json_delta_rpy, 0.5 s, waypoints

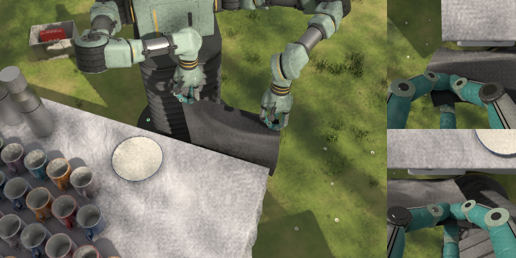R 366 0 224, 15 -9 -99, -86 -50 -8, 0, tips 0 -9 143, 4 2 142, -7 4 142. L 516 251 224, 14 -8 -99, 0 -100 9, 0, tips 0 1 145, 7 -5 143, -5 -9 145. Camera 1193 -54 1278, -56 4 -83, 15 99 -5

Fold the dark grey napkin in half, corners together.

{"right": {"position": {"x": 79.1, "y": -45.7, "z": -17.0}, "rotation": {"roll": 0.1, "pitch": 0.1, "yaw": 0.1}, "grip": 0.14, "thumb": {"thumb_x": 0.0, "thumb_y": 19.6, "thumb_z": -12.6}, "index": {"index_x": -24.3, "index_y": -13.5, "index_z": -21.3}, "middle": {"middle_x": 24.3, "middle_y": -14.4, "middle_z": -21.0}}, "left": {"position": {"x": 79.8, "y": -45.8, "z": -16.7}, "rotation": {"roll": -0.2, "pitch": -0.4, "yaw": 0.0}, "grip": 0.22, "thumb": {"thumb_x": 0.0, "thumb_y": -25.0, "thumb_z": -19.2}, "index": {"index_x": -26.7, "index_y": 15.9, "index_z": -23.2}, "middle": {"middle_x": 26.5, "middle_y": 20.7, "middle_z": -26.0}}}
